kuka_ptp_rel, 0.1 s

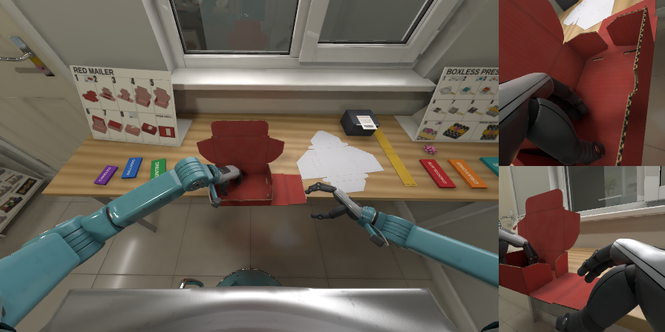R joints 7 67 -47 103 18 26 74, 380 -210 786, 8 83 -55, 92 15 37, 62, tips 15 8 124, 21 86 125, 4 86 125. L joints 39 31 -57 108 30 -63 19, 456 65 757, 0 0 -100, -75 66 0, 46, tips 16 -16 125, 21 -77 125, 4 -78 125. Torso joints 263. Base. Head 0 54. Camera 157 0 1308, 58 0 -81, 0 -100 0

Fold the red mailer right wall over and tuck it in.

R: PTP_REL {A1 1.73, A2 -3.50, A3 -2.14, A4 -8.85, A5 -1.76, A6 8.38, A7 2.91}
R: GRIP(83.6)
R: SET_thumb({thumb_x 0.0, thumb_y -3.9, thumb_z 0.0})
R: SET_index({index_x 0.0, index_y 3.9, index_z 0.0})
R: SET_middle({middle_x 0.0, middle_y 4.4, middle_z 0.0})
L: GRIP(43.1)
